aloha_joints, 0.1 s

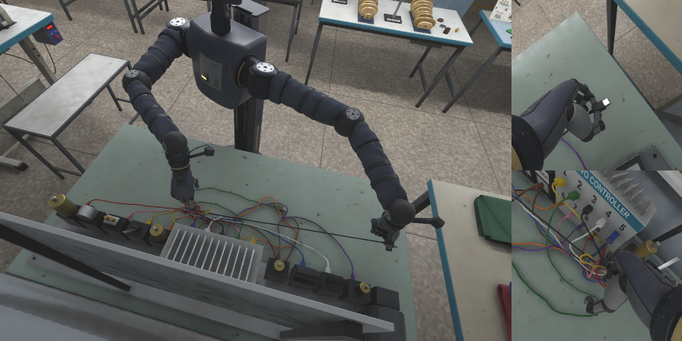R joints 86 -19 -92 60 -105 62 -136, 481 278 89, -22 -1 -98, 74 66 -17, 43, tips 16 7 118, 15 86 119, 6 43 74, -10 41 66, -22 40 59. L joints 96 101 -108 46 -96 80 -26, 169 877 59, 37 40 -84, 82 27 50, 5, tips 18 -33 106, 18 -60 108, 7 -45 63, -10 -44 55, -22 -42 51. Torso joints 650. Base. Camera 684 677 862, -46 -34 -82, -65 76 5
[1.669, 1.754, -1.887, 0.799, -1.684, 1.393, -0.454, 0.05, 0.018, -0.033, 0.106, 0.018, -0.060, 0.108, 0.007, -0.045, 0.063, -0.010, -0.044, 0.055, -0.022, -0.042, 0.051, 1.503, -0.330, -1.602, 1.046, -1.840, 1.086, -2.377, 0.45, 0.016, 0.007, 0.118, 0.015, 0.086, 0.119, 0.006, 0.043, 0.074, -0.010, 0.041, 0.066, -0.022, 0.040, 0.059, 0.650, 0.000, 0.000, 0.000]

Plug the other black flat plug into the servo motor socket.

[1.670, 1.747, -1.898, 0.774, -1.671, 1.385, -0.472, 0.00, 0.020, -0.050, 0.096, 0.022, -0.043, 0.096, 0.007, -0.045, 0.063, -0.010, -0.044, 0.055, -0.022, -0.041, 0.051, 1.503, -0.336, -1.602, 1.045, -1.841, 1.084, -2.379, 0.44, 0.016, 0.007, 0.118, 0.017, 0.084, 0.120, 0.006, 0.044, 0.074, -0.010, 0.041, 0.066, -0.022, 0.040, 0.059, 0.650, 0.000, 0.000, 0.000]
